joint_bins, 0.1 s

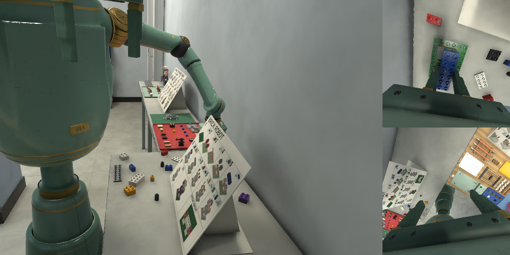R joints 126 30 -105 90 -99 114 -160, 451 -147 528, 0 0 -100, 0 -100 0, 110. L joints 44 80 -91 85 97 -48 -24, 278 547 66, 0 0 -100, -70 -72 0, 31. Torso joints 476. Base. Camera 797 -432 567, -51 79 -34, 83 55 6

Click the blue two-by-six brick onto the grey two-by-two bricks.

129 127 128 127 128 129 128 255 129 127 127 127 129 129 127 48 127 128 128 128
